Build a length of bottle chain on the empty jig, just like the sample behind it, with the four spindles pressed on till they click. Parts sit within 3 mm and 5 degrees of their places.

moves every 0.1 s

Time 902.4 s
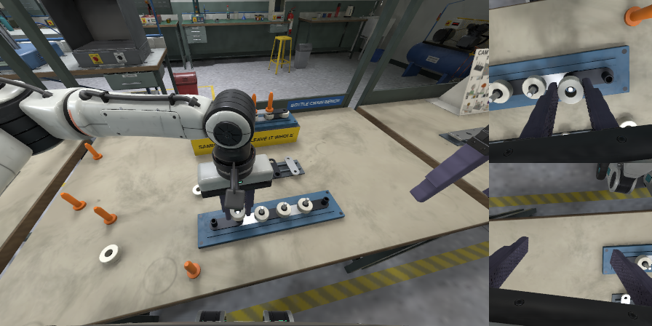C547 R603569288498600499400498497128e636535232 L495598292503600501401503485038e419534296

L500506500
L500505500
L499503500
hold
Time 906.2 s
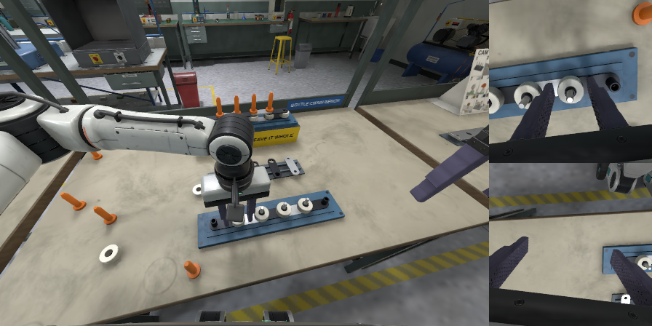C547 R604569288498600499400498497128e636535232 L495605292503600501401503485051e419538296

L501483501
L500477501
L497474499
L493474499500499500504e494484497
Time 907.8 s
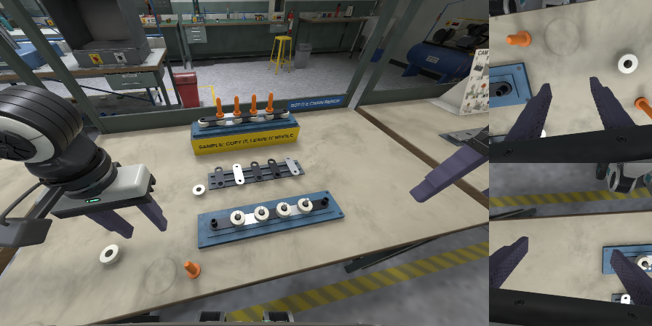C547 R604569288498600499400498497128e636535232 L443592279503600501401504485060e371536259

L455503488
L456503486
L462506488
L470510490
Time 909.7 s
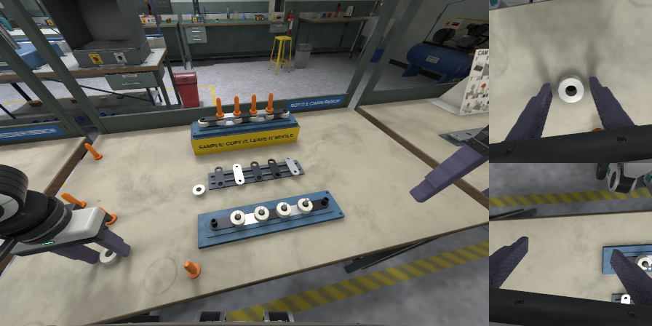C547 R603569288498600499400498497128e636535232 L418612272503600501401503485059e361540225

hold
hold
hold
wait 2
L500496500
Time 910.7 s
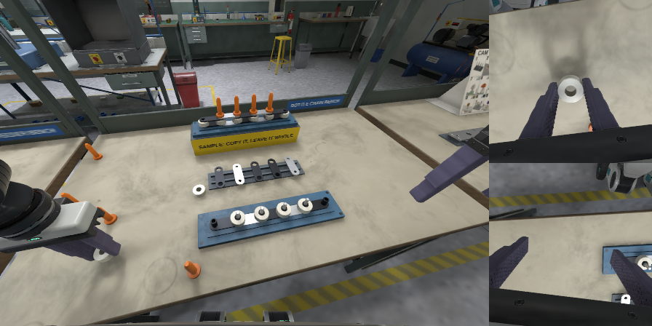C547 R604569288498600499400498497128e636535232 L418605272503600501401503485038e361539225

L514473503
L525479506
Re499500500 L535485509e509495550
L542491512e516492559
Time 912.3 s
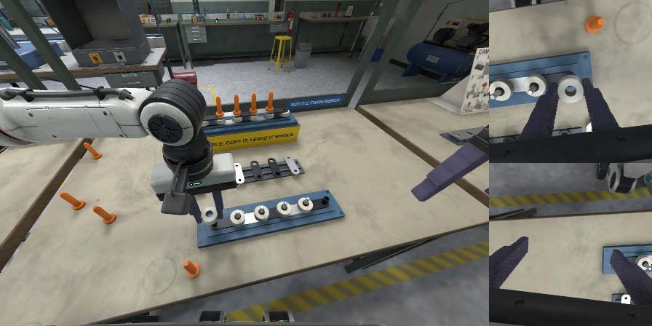C547 R603568288498600499400498497128e635534233 L479594288502600501401502484038e404533290

L500508500
L499507500
L499506500
L500505500
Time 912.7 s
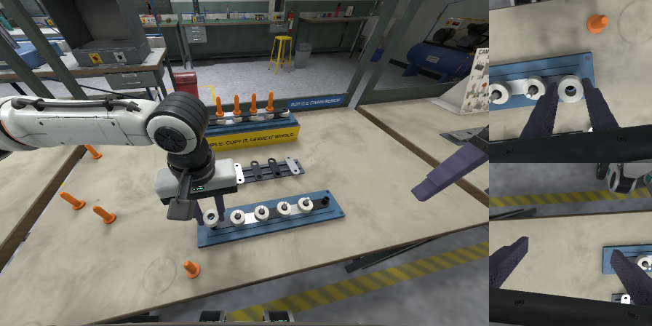C547 R603568288498600499400498497128e636534233 L479597288503600501401503484038e403535290

L501503501
hold
hold
L500500500
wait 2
L500502501e500497500
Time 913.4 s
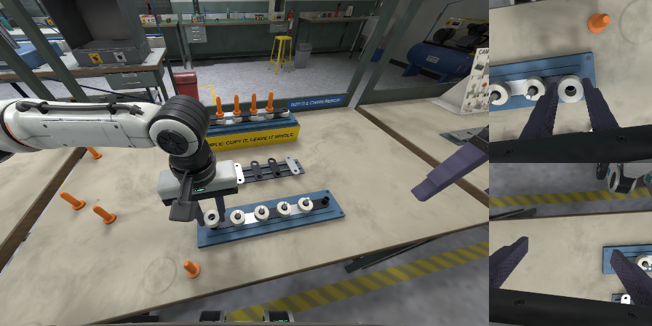C547 R604568288498600499400498497128e636534233 L479598288503600501401503485038e404536290

L501504503
hold
hold
hold
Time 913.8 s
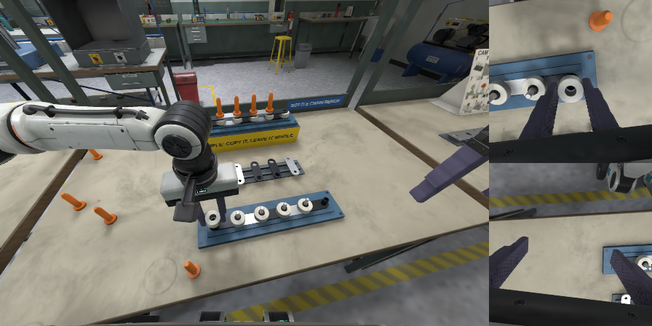C547 R604569288498600499400498497128e636535232 L480600289503600501401503485038e404536291

L499500500
hold
L500502499
L500504499
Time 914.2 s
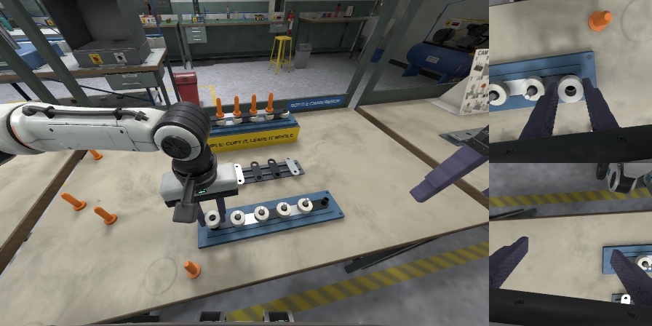C547 R604569288498600499400498497128e636535232 L479601289503600501401503485038e404536290

L500504500
L500504501
hold
hold
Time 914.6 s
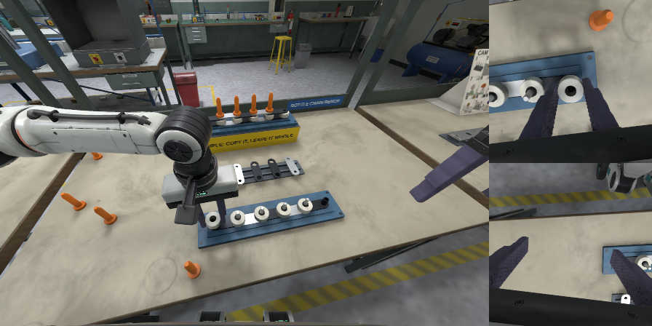C547 R603569288498600499400498497128e636535232 L479602289503600501401503485038e404537291

hold
L500502500
L500504500
L500506500
L500507500
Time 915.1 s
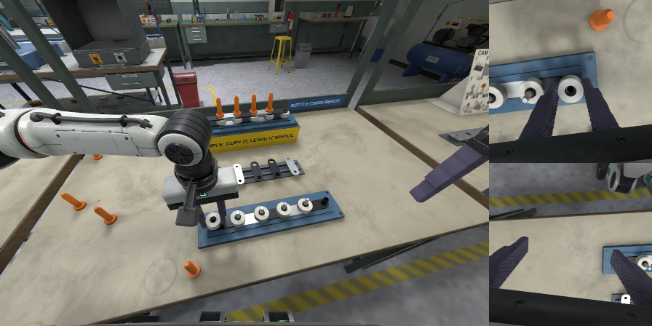C547 R603569288498600499400498497128e636535232 L479603289503600501401503484038e404538291

L500507500
L500506500
hold
hold
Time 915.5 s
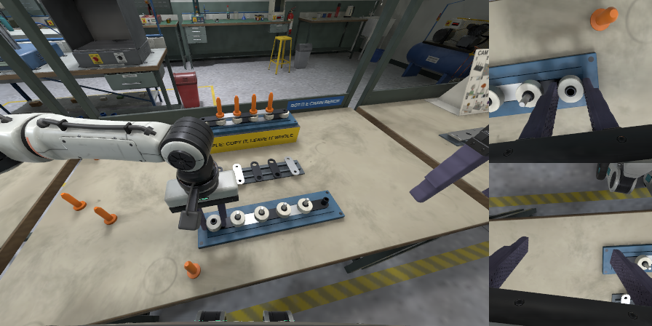C547 R603569288498600499400498497128e636535232 L479606289503600501401503485038e404539291

hold
L500500500500500500514
L500500500500500500513
hold
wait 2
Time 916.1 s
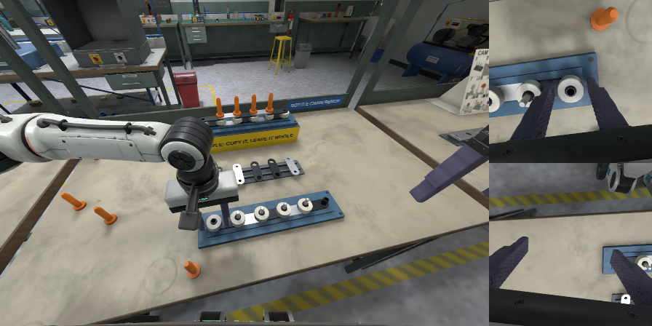C547 R604569288498600499400498497128e636535232 L479606289503600501401503485051e404539291

hold
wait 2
L500496500
L501491501
L501484501
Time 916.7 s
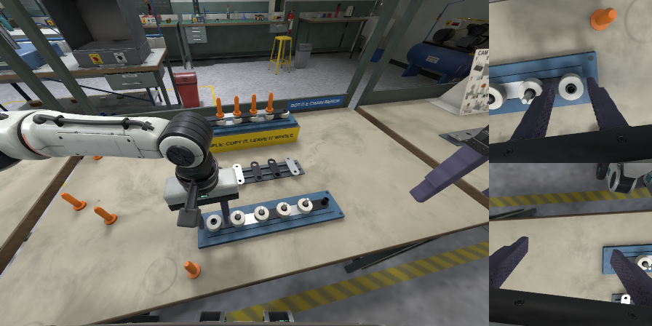C547 R604569288498600499400498497128e636535232 L480603289503600501401503485051e404539291

L500479502
L500478510
L499482519500500500503
L499490531
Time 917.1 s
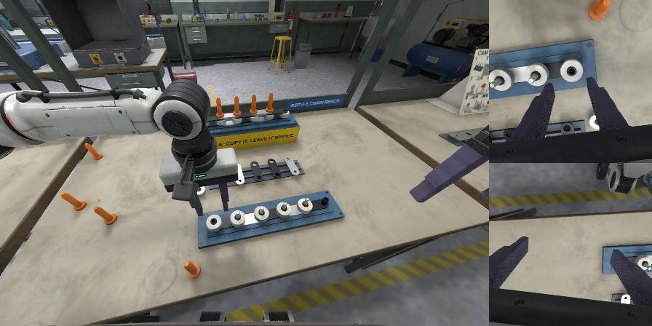C547 R603569288498600499400498497128e636535232 L480595295503600501401503485051e404534291

L498498540500500500496
L498503545
L498506546500500500492e509501504
L498507547
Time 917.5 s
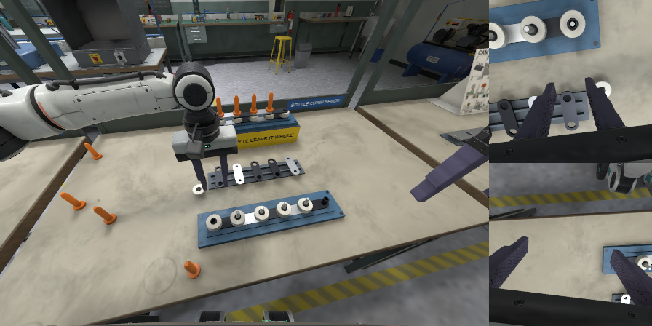C547 R603568288498600499400498497128e636534232 L479595315503600500401503485046e407534292

L497507546
L497510538
L498513527
L499516516
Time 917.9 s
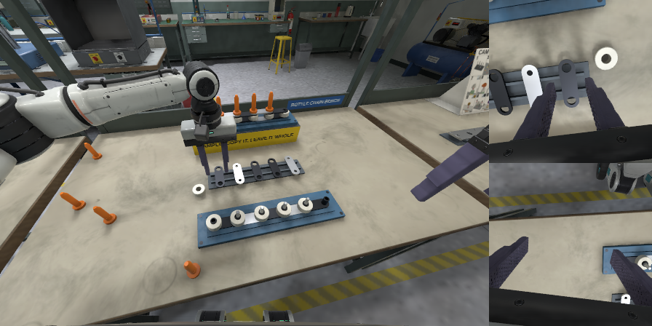C547 R603568288498600499400498497128e635534233 L477600330503600500401503485046e412537294

L500519507
L500519502
L500516501
L500511500
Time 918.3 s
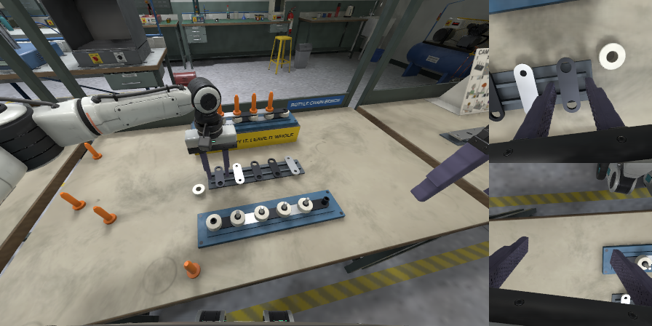C547 R603568288498600499400498497128e636534233 L478608331503600501401503485046e412541294

L500507500
hold
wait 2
L502501500
L503501500
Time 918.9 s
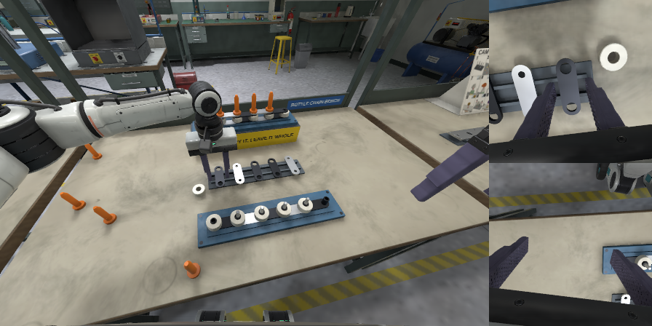C547 R604568288498600499400498497128e636534233 L478609331503600501401503485046e412542294

hold
hold
hold
L501502500
hold
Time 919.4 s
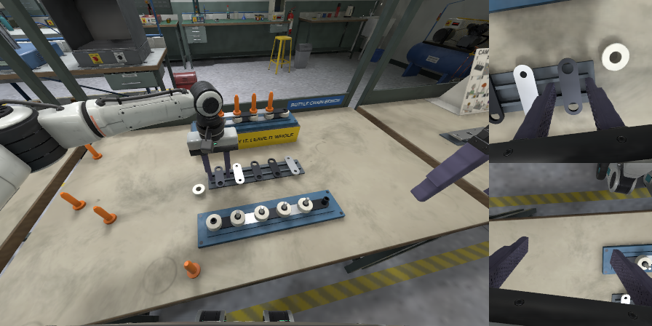C547 R604568288498600499400498497128e636534233 L478609331503600501401503485046e413542295

hold
L501502500500500500471
hold
hold
hold
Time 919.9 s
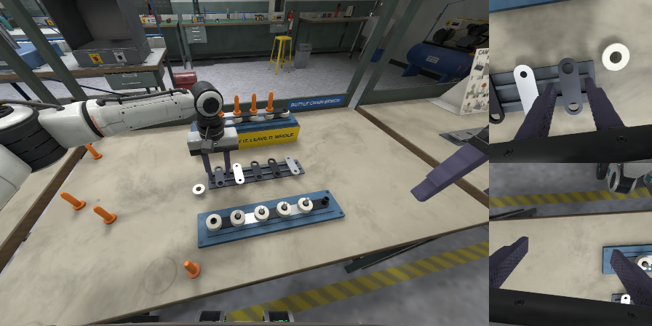C547 R604568288498600499400498497128e636534233 L478609331503600501401503485041e413542295

hold
hold
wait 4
L499498500
L499493500e499493500
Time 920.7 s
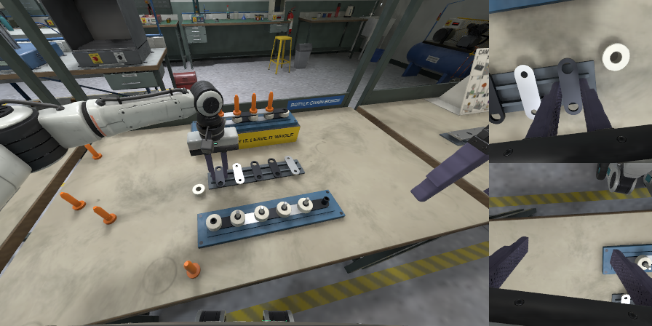C547 R604568288498600499400498497128e636534233 L478608331503600501401503485028e413542294

L500482500500501500500e499487500
L501474499
L501472496500503500500
L501477493500507500500
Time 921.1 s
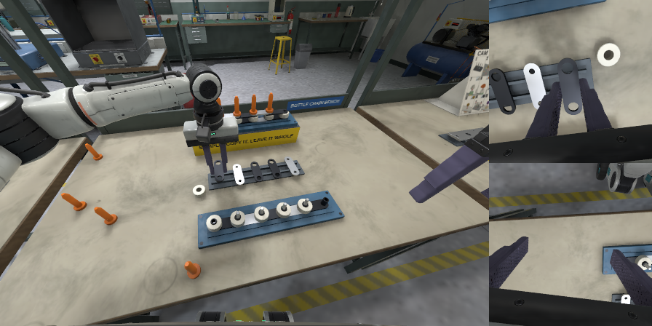C547 R604569288498600499400498497128e636535232 L478599329503600501401503489028e413537294

L502484490500511500500
L503491487500514500500
L503495485500516500500
L503497484500517500500
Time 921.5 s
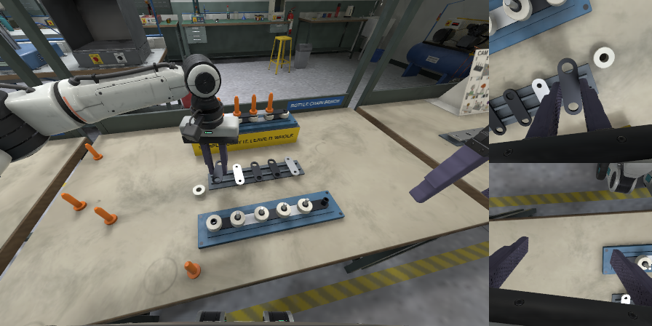C547 R604569288498600499400498497128e636535232 L479595323503600501401503511028e411535294

L503498484499518500500
L504499484499518500500
L503499484500517500500
L503498484500517500500e499496499
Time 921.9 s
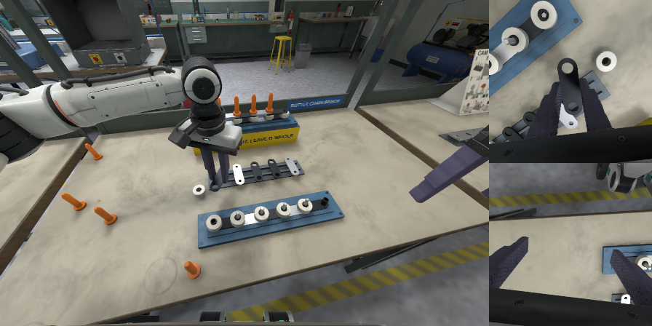C547 R604569288498600499400498497128e636534232 L480594316503600500407503537028e410536293

L503498484500518500500
L504498484499518500500
L504498484499517500500
L504499484500518500500
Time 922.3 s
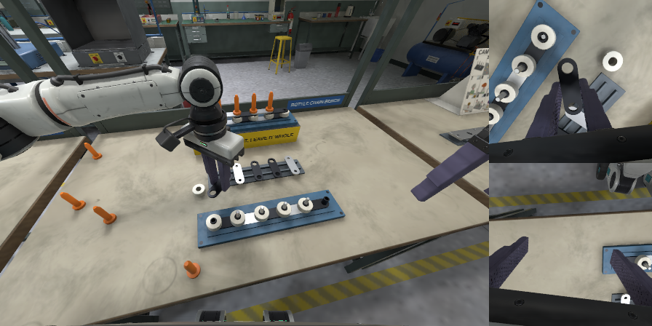C547 R603568288498600499400498497128e636534233 L481593310503600499421503561028e410534293

L504499484500518500500
L503498484500517500500
L503498484500517500500
L504498485499518500500
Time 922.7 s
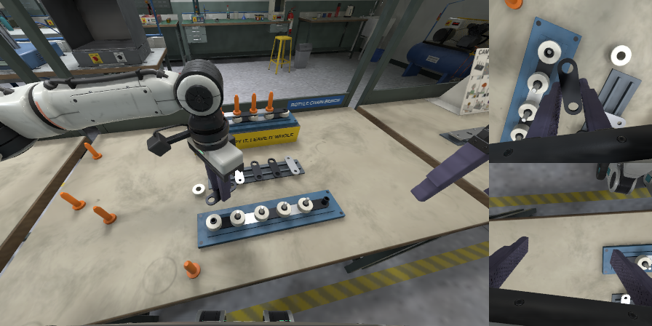C547 R603568288498600499400498497128e636534233 L482592303503600498440503580028e409534293

L504498484499518500500
L503499484500517500500
L503499485500517500500
L503498486500518500500e502497501
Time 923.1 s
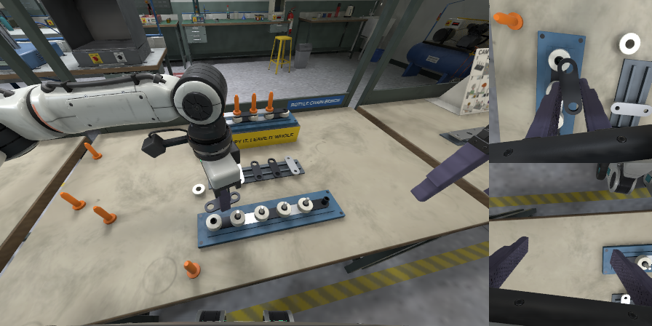C547 R604568288498600499400498498128e636535233 L483591297502600497464503593028e410535293

L503499486500516500500e502497501
L503502487500514500500e503499501
L502506490500511500500
L501508494500507500500
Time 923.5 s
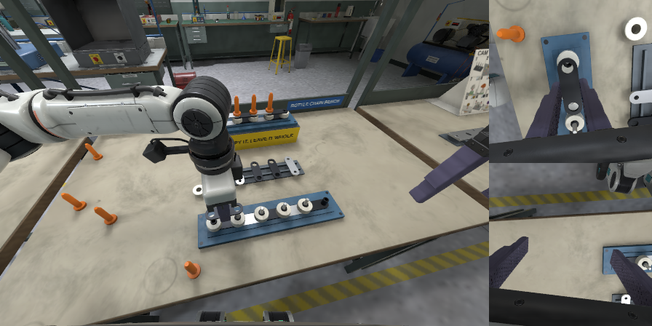C547 R604569288498600499400498497128e636535232 L484594292501600498483503599028e411535294

L501509497
L500510499
L500510500
L500508500
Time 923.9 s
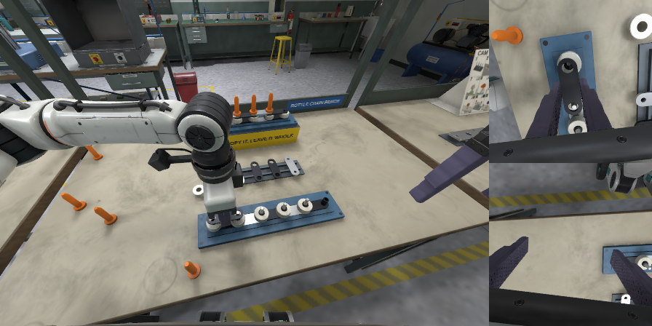C547 R604569288498600499400498497128e636535232 L484598292501600497484503599028e411538294

L500507500
L500506500
L500505500
L500503500
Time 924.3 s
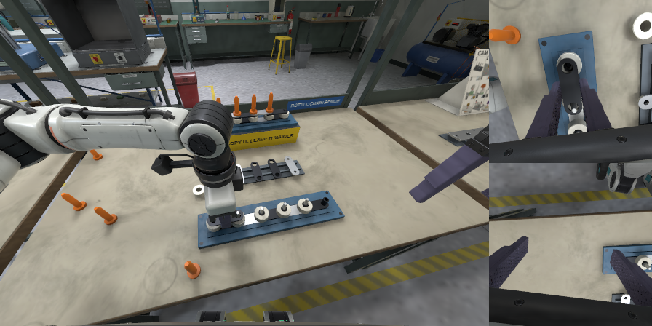C547 R603569288498600499400498497128e636535232 L484601292501600497484503599028e411539294

hold
hold
L500500500500501500500
L500501501
hold
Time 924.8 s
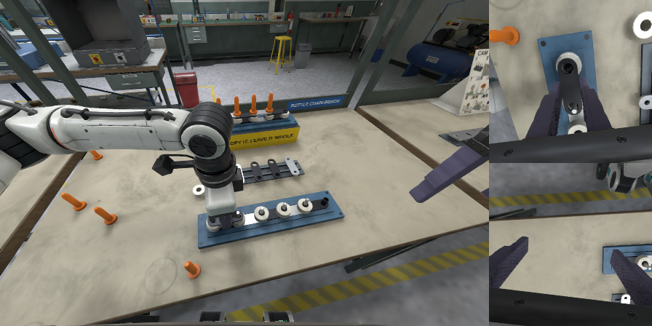C547 R603569288498600499400498497128e636535232 L484601292501600497485503599028e411539294

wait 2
L500500501
L500501501
L500503501
L500504501
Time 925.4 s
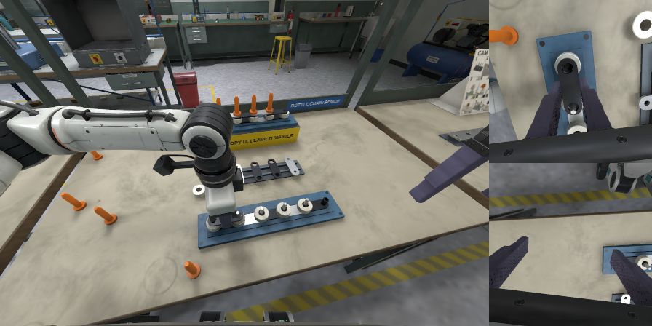C547 R603569288498600499400498497128e636535232 L484602292501600497485503599028e411540294

L500503500
L500503501
hold
hold
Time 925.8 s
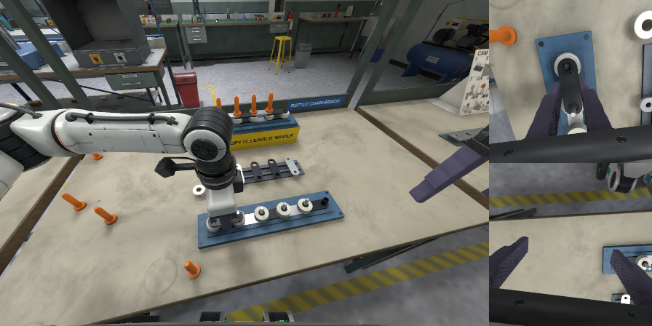C547 R604569288498600499400498497128e636535232 L484603292501600497485503599028e411541294

hold
L500500500
hold
hold
L500500500500500500517
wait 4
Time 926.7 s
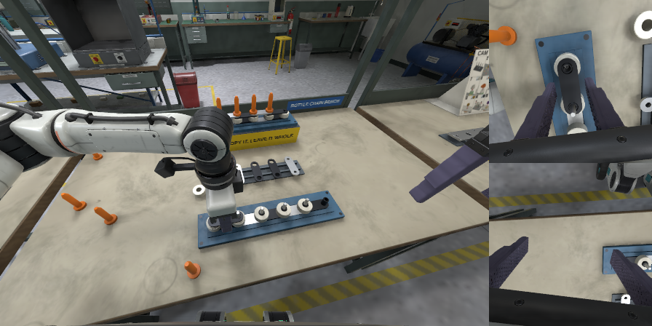C547 R604569288498600499400498497128e636535232 L484603292501600497485503599045e411541294

hold
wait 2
L500496500
L500491500
L500484500
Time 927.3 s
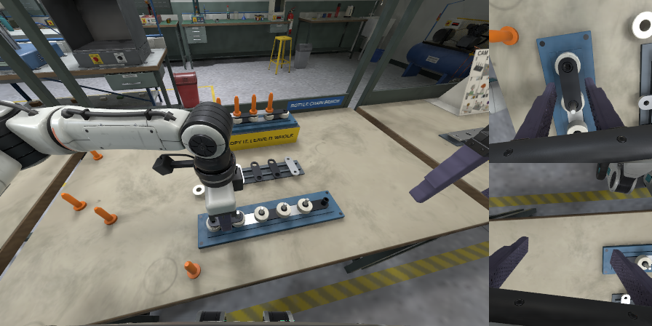C547 R604569288498600499400498497128e636535232 L484600292501600497485503599045e411540294

L500479500500499500500
L502479503500497500500
L504481507500493500500
L506488512500489500500
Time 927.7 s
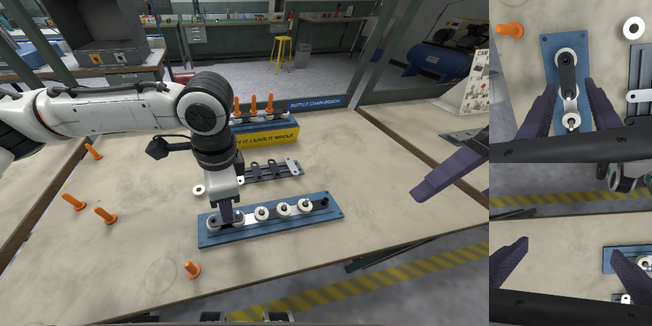C547 R604569288498600499400498497128e636535232 L485592294502600498477503597045e412535294

L508495516500486500500
L508500518500484500500
L508502517500483500500
L509503517500482500500
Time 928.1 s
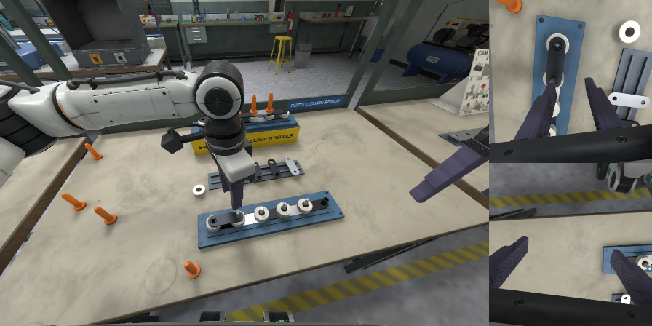C547 R604569288498600499400498497128e636535232 L489592301502600498454503589045e416534295

L509502517500482500500e509497502
L509502517500483500500e510496502
L509502517500483500500
L508502518501483500500
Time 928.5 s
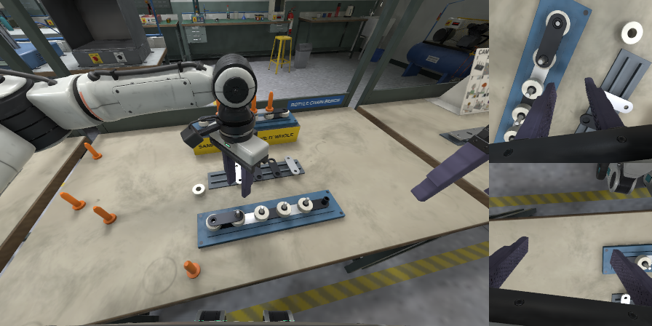C547 R603568288498600499400498497128e635534233 L494592309502600498432503573045e421533296

L507503519501482500500
L508502519500482500500
L509501518500483500500
L510501518501483500500
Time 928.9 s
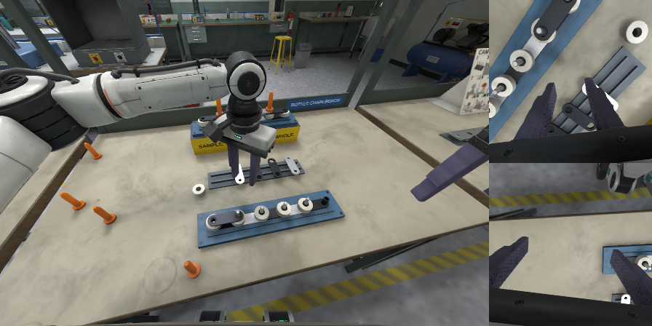C547 R603568288498600499400498497128e636534233 L498592316502600498415503552045e426533298

L510501518501483500500
L510501518501483499500
L509501518501482499500
L509502518500482500500
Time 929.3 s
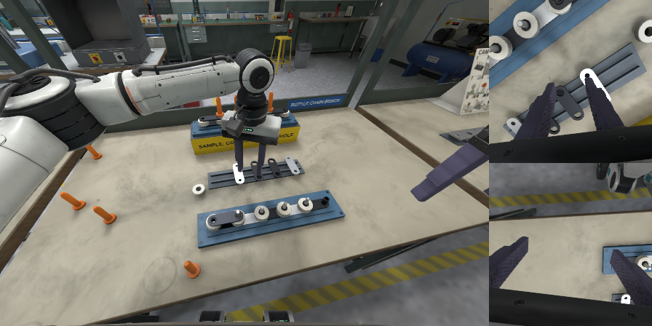C547 R604568288498600499400498497128e636534233 L503593324503600500404503527045e433533298

L509503518500483500500
L510503518501483500500e516498500
L510503519501483500500e518497500
L509503518500484500500
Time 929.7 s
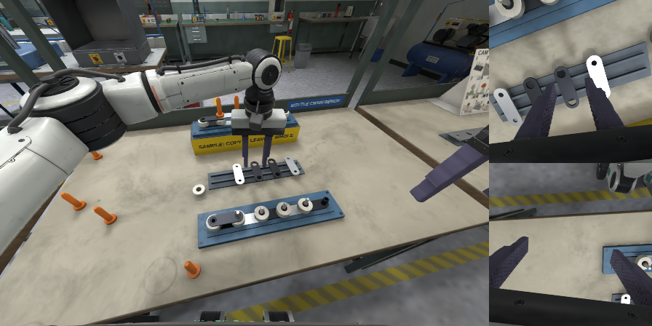C547 R604569288498600499400498498128e636535232 L508595332502600500400502501045e441534298

L507505515500485500500
L505509511501488500500
L503513509501492499500
L502518505
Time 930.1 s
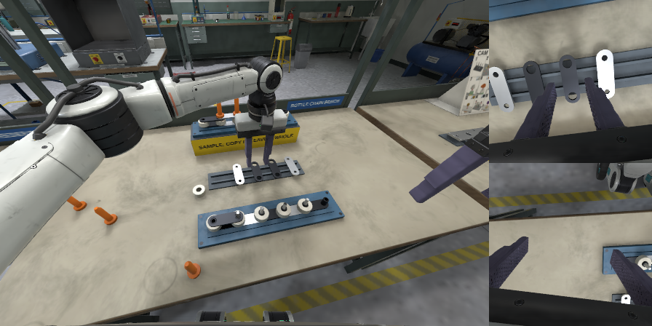C547 R604569288498600499400498498128e636535232 L510600337503600500401503485045e446536298

L502520502501499500500
L501519499
L499517499
L499512500
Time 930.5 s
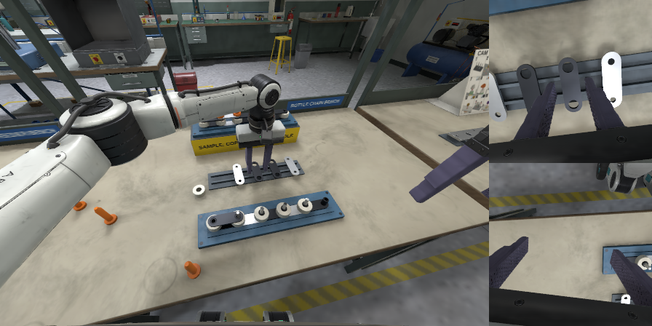C547 R604569288498600499400498497128e636535232 L510608337503600501401503485045e446541298

L500507501
hold
hold
hold
L500501500
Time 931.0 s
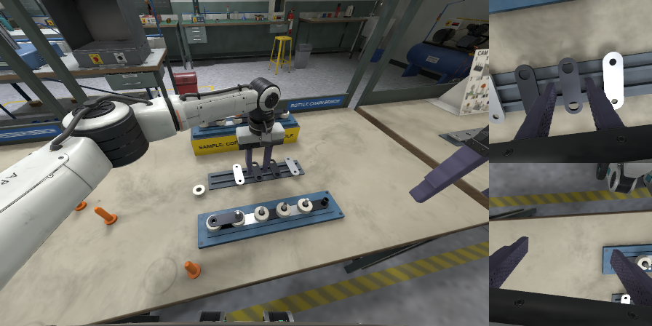C547 R604569288498600499400498497128e636535232 L510609337503600501401503485045e446542298

L500503499
hold
hold
L500501500499500500472
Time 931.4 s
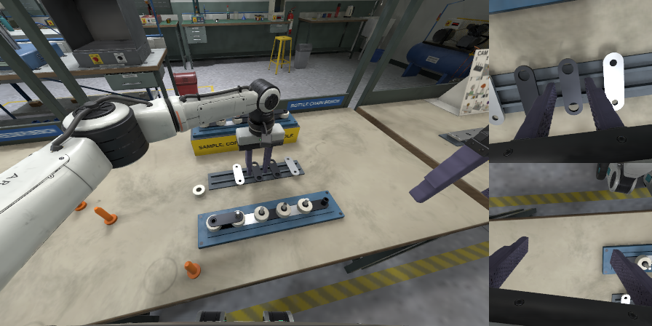C547 R603569288498600499400498497128e636535232 L510610337503600501401503485045e446542298

hold
hold
hold
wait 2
L499497500
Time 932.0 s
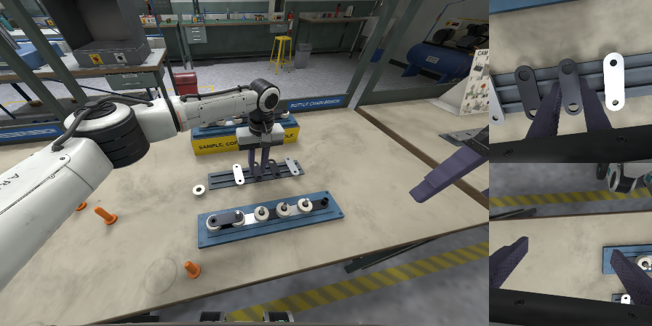C547 R604569288498600499400498497128e636535232 L510610337503600500401503485028e447542298

L499491500
L500481500
L500474499500501500500
L501474497500504500500e500483500
